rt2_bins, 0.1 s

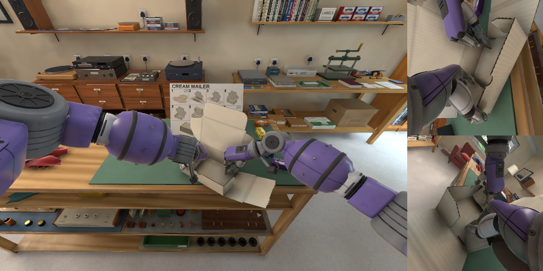R 562 -109 886, 20 5 -98, 25 96 10, 0, tips 28 51 121, 17 53 124, 6 45 62, -10 44 56. L 575 48 900, 32 40 -86, -65 75 11, 51, tips 15 -2 124, 15 -92 125, 6 -43 74, -10 -40 66. Base. Head 0 38. Camera 152 0 1373, 79 0 -61, 0 -100 0

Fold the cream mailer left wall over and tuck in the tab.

0 128 128 128 128 128 128 255 128 128 128 128 128 128 128 128 128 128 128 128 128 130 125 143 128 136 120 128 128 128 128 128 128 128 128 128 128 128 128 128 128 128 128 128
